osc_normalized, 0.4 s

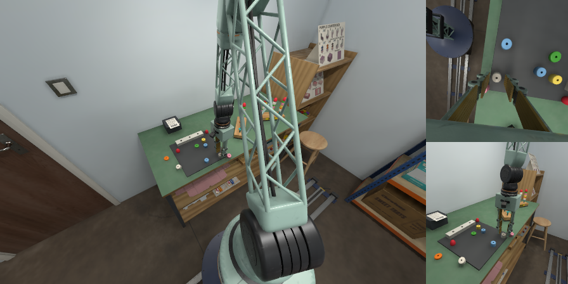R 536 -202 53, 0 0 -100, 100 3 0, 46. Camera 48 167 785, 59 -37 -72, -54 -84 0

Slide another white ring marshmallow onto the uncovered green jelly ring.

[-0.005, 0.002, -0.035, 0.000, 0.000, 0.000, 0.47]
